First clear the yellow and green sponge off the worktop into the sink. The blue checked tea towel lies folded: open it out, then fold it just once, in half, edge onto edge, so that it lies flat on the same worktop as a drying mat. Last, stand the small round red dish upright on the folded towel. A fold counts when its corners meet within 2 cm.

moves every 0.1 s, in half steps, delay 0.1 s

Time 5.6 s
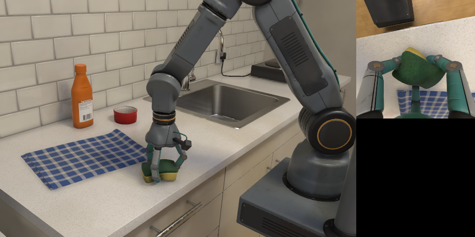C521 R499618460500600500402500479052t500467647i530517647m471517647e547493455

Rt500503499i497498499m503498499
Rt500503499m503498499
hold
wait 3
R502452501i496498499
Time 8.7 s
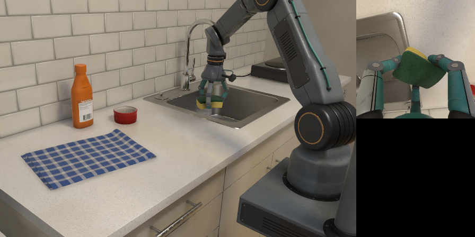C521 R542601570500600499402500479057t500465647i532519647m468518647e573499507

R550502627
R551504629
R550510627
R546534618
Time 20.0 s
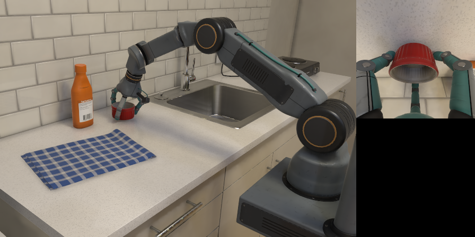C521 R454613569469592525410480462084t500445647i544524646m459522647e532532506

R463500551
R475516535
R487526519
R496520507
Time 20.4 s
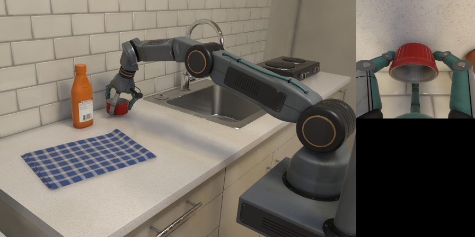C521 R447614578469592525410480462084t500445647i544524646m459522647e527554512

hold
hold
R500504500i487493499m510495499
Rt500504500i494497500m504498500
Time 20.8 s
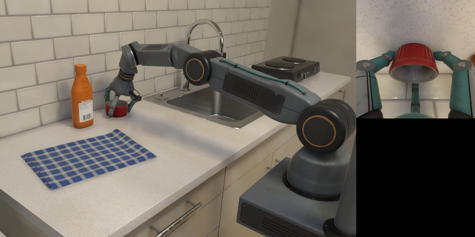C521 R447616578469592525410480461084t500445647i544524646m459522647e527556512

Rt500499500i501500500m499500500
Rt500497500i502501500m498501500
Rt500495500i504502500m497502500
Rt500486500i512507500m485509500
Rt500484500i514508500
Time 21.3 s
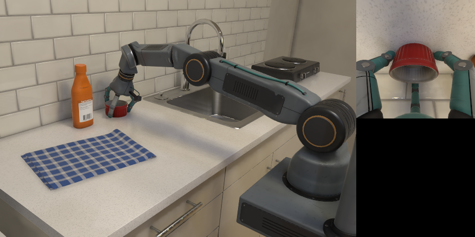C521 R447616578469592525410480461088t500444647i545525646m457524647e527556512

Rt500484499i514508499m491506499
R502506501t500488498i511506499
hold
Ri507503499
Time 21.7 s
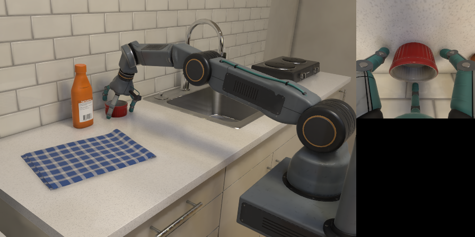C521 R447616578469592525410480461118t500429646i556534647m444531646e527556512

Rt500498499
Rt500501500
Rt500508501i497496501m505498501
Rt500515502i489492502m512494501
Rt500520502i481487502m518490501
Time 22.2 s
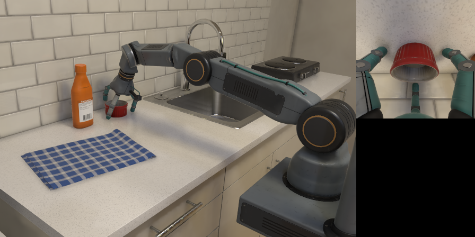C521 R447616578469592525410480461117t500429646i558536646m447531647e527556512

Rt500517501i482487501m515491500
R508476493t500510500i490492500m505497500
R521432481t500507500i494496499m506497499
R534398461t500512499i488493498m513493497
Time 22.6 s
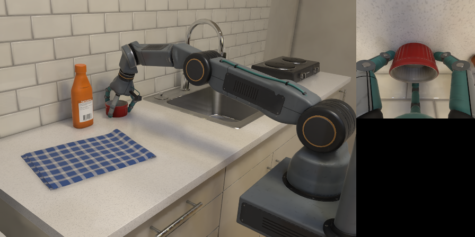C521 R447615578469592525410480462086t500445647i544525648m459523647e528550511

R546384436i487493498
R546410409t500517498i483490496m516491496
R544438389
R542462375i483489496
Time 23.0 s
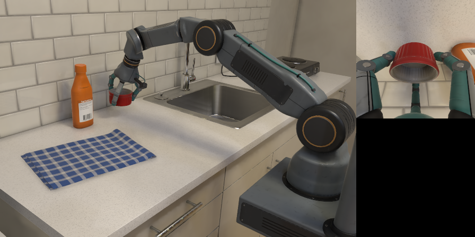C521 R454598567468591526410479461083t500447647i543526647m461523646e536522501

R542472368m514491497
R537476366
R530478364
R518484365494502500500
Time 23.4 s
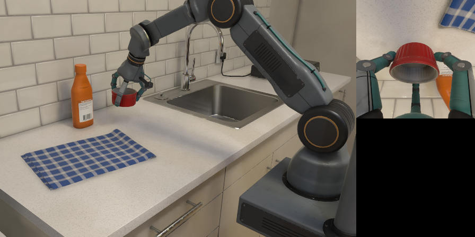C521 R459594547468591526410479461083t500447647i543526647m461523646e541508491

R506488367487506500500
R490494369477512501500
R477500373469520501500
R463506375463524501500
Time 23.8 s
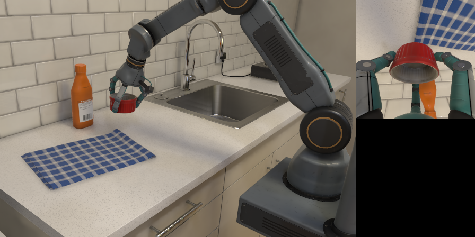C521 R460592524468592522409477465083t500447647i543526647m461523646e544500479

R451508379461526501500
R445512379459526504500
R441512380459526504500
R441512380459526504500
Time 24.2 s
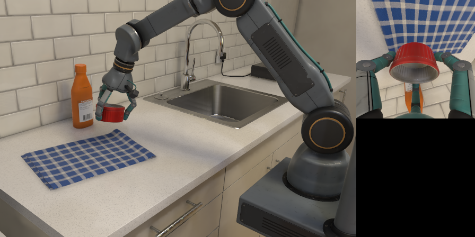C521 R453594503469595506406470485083t500447647i543526647m461523646e540502474

R441512380459524504500
R441512380459526504500
R441514380459526504500
R441514380459526504500
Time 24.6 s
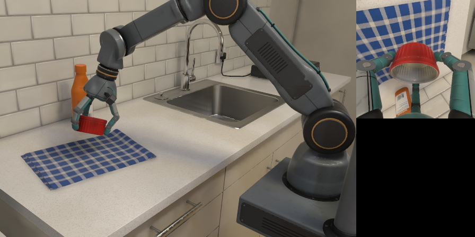C521 R442596482467594489406467507083t500447647i543526647m461523646e533506469

R441514380459526504500
R442516382460526506500
R443520386460524506500
R449538407468518505500
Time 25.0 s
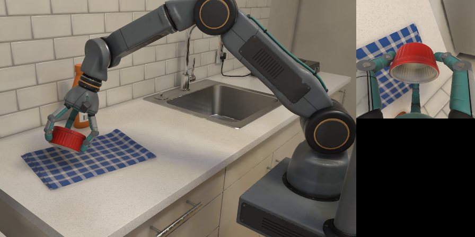C521 R430599458461588472410470531083t500447647i543526647m461523646e525513463

R457558434
R470554463
R485534484496502501500
hold
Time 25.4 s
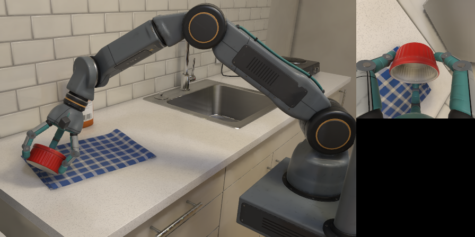C521 R423608447458584466412473540083t500447647i543526647m461523646e520521460

hold
hold
R525476536
R552456568
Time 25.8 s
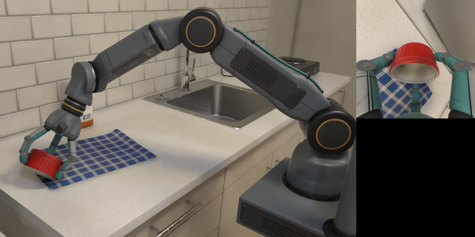C521 R423609446458584465413473541083t500447647i543526647m461523646e520521460

R570444600502498501500
R574448607506494500500
R567464613518488499500m515492497
R563478619529482498500
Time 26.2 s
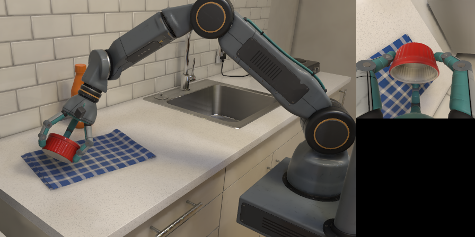C521 R432602460458584466412472539083t500447647i543526647m461523646e527512467

R558490625534478496500
R557496627536476495500
R555498628538474495500
R555498628539474497500
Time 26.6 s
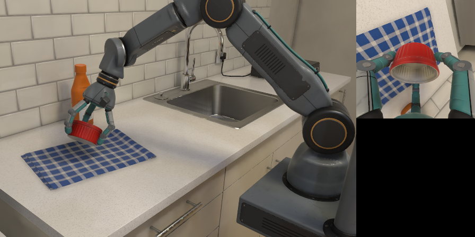C521 R442600481462590476408468524083t500447647i543526647m461523646e533508473

R553498628539474497500
R555498628539476497500
R555498628539476497500
R555498628539476497500
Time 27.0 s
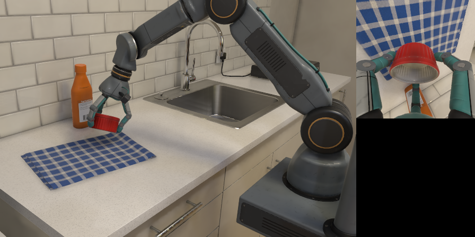C521 R452600503467594491406467502083t500447647i543526647m461523646e537506479

R555498628539476497500
R552500626539476497500
R547502628541474496500
R538504626541474496500
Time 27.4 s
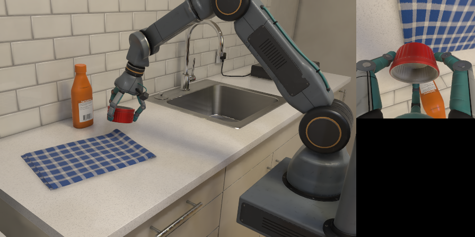C521 R461600524468595507406470482083t500447647i543526647m461523646e542504485

R521508625535478498500
R503512620529482498500
R480516615518490499500
R465520606
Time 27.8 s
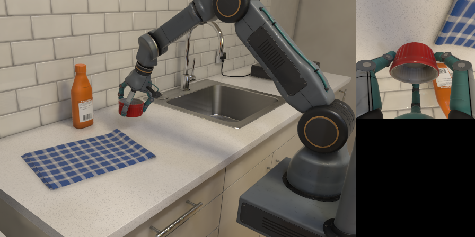C521 R465602548468592523410478462083t500447647i543526647m462523646e542510494

R450522598
R440524591
R435524588
R433524585
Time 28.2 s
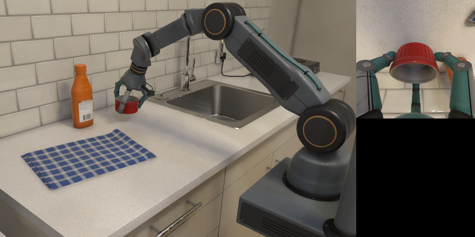C521 R458606564468592525410479461083t500447647i543526647m462523646e537522502

R442528572
R456530555
R474532533
R488530516
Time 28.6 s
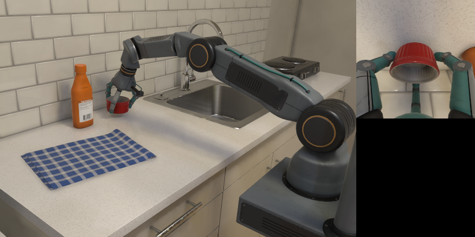C521 R447612577469592525410480461083t500447647i543526647m462523646e528553512

R497520505
hold
hold
R500500500
